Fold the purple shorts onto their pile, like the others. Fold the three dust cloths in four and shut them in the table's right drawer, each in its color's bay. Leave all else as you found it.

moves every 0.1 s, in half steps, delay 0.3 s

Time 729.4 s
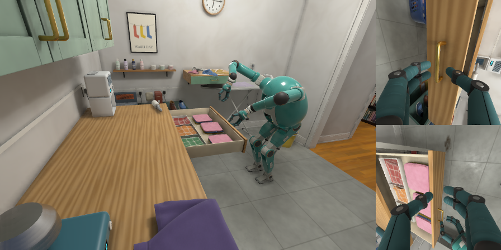C527 R583624642461590479585544531020t500481646i512518647m488518646e624554725 L596656580418553478449415487029t500523645i512478646m488478646e661585532

L493506497e495494507
L491506496e494494509
L490506498e495496507
L492506499e494498509
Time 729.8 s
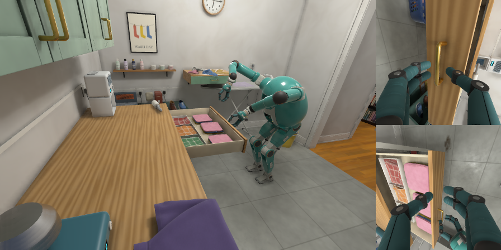C527 R583624642462590479585543531020t500481646i512518647m488518646e624554725 L594658579418553478449415487029t500523645i512478646m488478646e660584534

L492508499e495496507
L490504498e497496504
L490506498e495496507
L490506498e495498507
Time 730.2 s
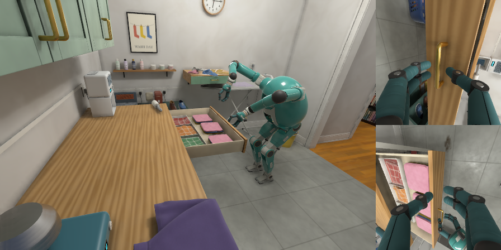C527 R583624642462590479585543531020t500481646i512518647m488518646e624554725 L593659579418553478449415487029t500523645i512478646m488478646e659583535

L492508499e495498507
L494504499e497496504
Le500498500
hold
